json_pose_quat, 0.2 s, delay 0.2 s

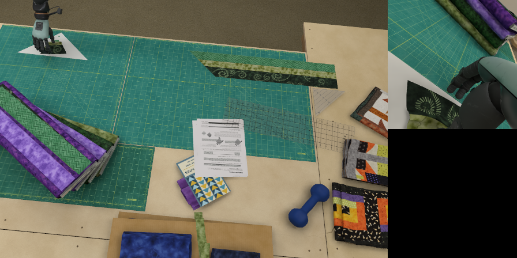R 428 -373 30, 3 -1 -100, 100 0 3, 55, tips 15 12 124, 24 82 126, 5 82 125, -14 82 122, -35 82 110. Base. Camera 1489 395 1296, -47 0 -88, -9 100 4
{"arm": {"position": [0.428, -0.373, 0.030], "rotation": [0.014, 0.705, 0.709, 0.010], "gripper": 0.055, "thumb": [0.015, 0.012, 0.124], "index": [0.024, 0.082, 0.126], "middle": [0.005, 0.082, 0.125], "ring": [-0.014, 0.082, 0.122], "little": [-0.035, 0.082, 0.110]}, "base": [0.000, 0.000, 0.000]}

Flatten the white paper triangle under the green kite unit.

{"arm": {"position": [0.419, -0.372, 0.034], "rotation": [0.010, 0.705, 0.709, 0.008], "thumb": [0.015, 0.012, 0.125], "index": [0.023, 0.083, 0.126]}}
